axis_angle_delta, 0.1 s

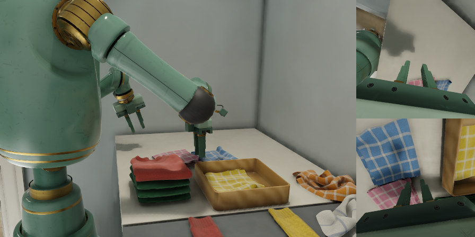R 441 -189 853, -1 -9 -100, -29 -95 9, 24. L 360 92 892, 35 -2 -94, 89 -30 34, 30. Base. Camera -233 -977 1222, 58 78 -24, 81 -59 1

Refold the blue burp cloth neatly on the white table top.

right position: -0.5 -0.2 0.6; rotation: 0.15 -0.13 -0.98 6.9; gripper: 2.5
left position: 0.0 0.0 0.0
base: 0.0 0.0 0.0
